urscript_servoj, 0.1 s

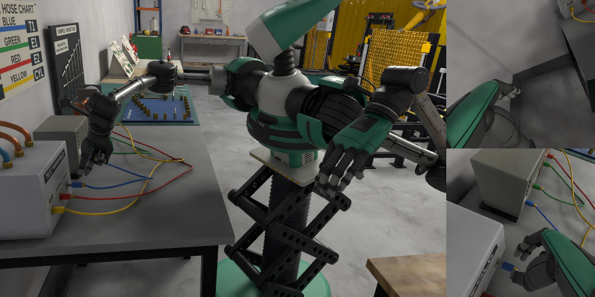R joints 107 24 -98 72 75 -97 170, 649 -157 88, 45 16 -88, -36 -87 -34, 22, tips 15 28 125, 24 65 126, 7 66 125, -10 40 66, -21 39 59. L joints 134 132 -75 143 102 -95 12, 261 402 232, 0 0 -100, -100 0 0, 96, tips 15 12 123, 21 -106 124, 4 -106 125, -13 -107 122, -28 -104 102. Torso joints 181. Base. Camera 775 761 520, -51 -78 -38, -85 53 5
servoj([1.8679, 0.4177, -1.7188, 1.2628, 1.3039, -1.6995, 2.9654]) # right
rq_move(196) # right
set_thumb([0.015, 0.028, 0.125]) # right
set_index([0.024, 0.065, 0.126]) # right
set_middle([0.007, 0.066, 0.125]) # right
set_ring([-0.010, 0.040, 0.066]) # right
set_little([-0.021, 0.039, 0.059]) # right
servoj([2.3464, 2.3056, -1.3014, 2.5016, 1.7726, -1.6566, 0.2127]) # left
rq_move(0) # left
set_thumb([0.015, 0.012, 0.123]) # left
set_index([0.021, -0.106, 0.124]) # left
set_middle([0.004, -0.106, 0.125]) # left
set_ring([-0.013, -0.107, 0.122]) # left
set_little([-0.028, -0.104, 0.102]) # left
set_torso([0.181])
set_base([0.000, 0.000, 0.0000])

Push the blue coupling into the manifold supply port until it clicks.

servoj([1.8704, 0.4291, -1.7212, 1.2972, 1.2870, -1.6955, 3.0003]) # right
set_middle([0.007, 0.065, 0.125]) # right
set_little([-0.021, 0.039, 0.060]) # right
set_base([0.000, 0.000, 0.0001])
